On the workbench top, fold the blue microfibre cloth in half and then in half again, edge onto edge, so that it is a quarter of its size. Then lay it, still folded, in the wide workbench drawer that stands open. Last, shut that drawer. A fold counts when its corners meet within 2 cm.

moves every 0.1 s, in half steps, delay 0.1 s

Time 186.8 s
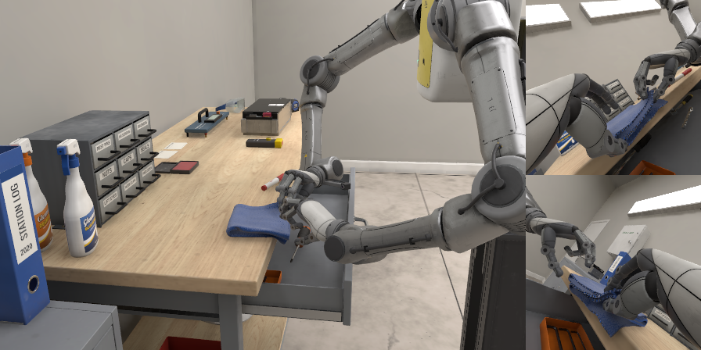C519 R510629562450562440460421452007t517539635i526563635m507562636r489544570e543554661 L513630531448561559541579454061t512487634i526410636m507411635r489456571e593574431

L496522536500494500500
R503498501 L492522535498494501500
L488516536498496501500
L482510537
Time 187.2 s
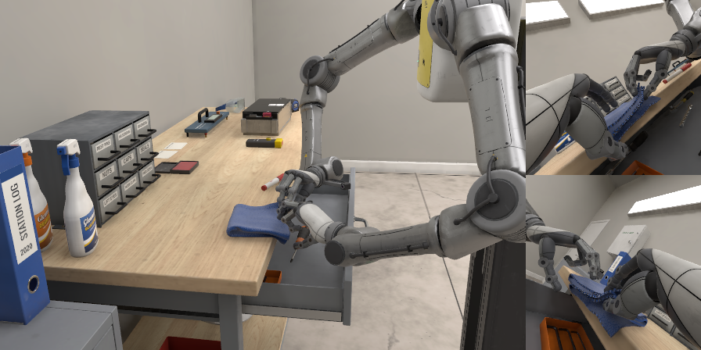C519 R510629562450562440460422452007t517539635i526563635m507562636r489544570e543554661 L511634538445561557542579455065t512490634i526408636m507408635r489456571e594581438

L477502534500498500500
L473498531
L476494526
L481492522
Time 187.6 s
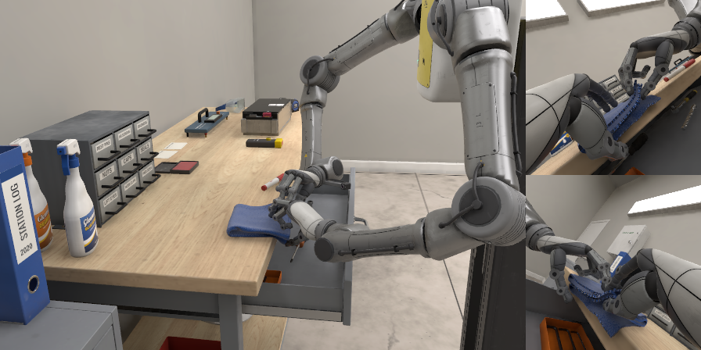C519 R510629562450562440460422452007t517539635i526563635m507562636r489544570e543554661 L505635544445561557543579456065t512490634i526408636m507408635r489456571e589585443

R503498501 L488484513
L498478505
L502476499
L502478499
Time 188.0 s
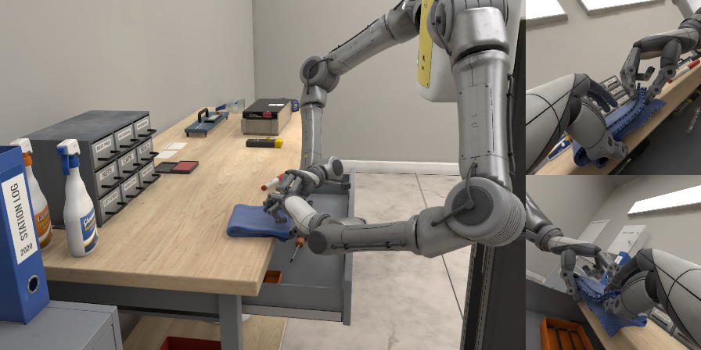C519 R510629562450562440460421453007t517539635i526563635m507562636r489544570e543554661 L503631546445562556543579456065t512490634i526408636m507408635r489456571e588585443

L501486497
L502494493
L500496487
L499498485
